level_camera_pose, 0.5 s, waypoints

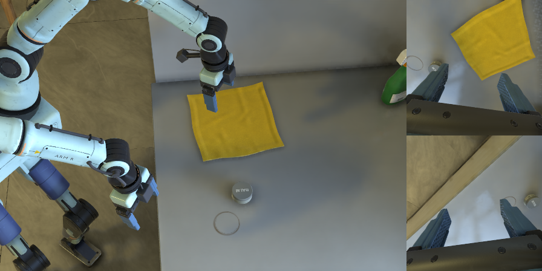R -152 1274 657, 18 98 -1, 44 -7 90, 85. L 36 1253 981, 10 99 -1, 46 -4 89, 85. Camera 2090, -1 83 56, 100 1 0
R462818414518598499544493590085 L509813495510599499546496589085

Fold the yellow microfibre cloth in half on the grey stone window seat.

R471821441542591506509490599079 L519817493525597501517495598079
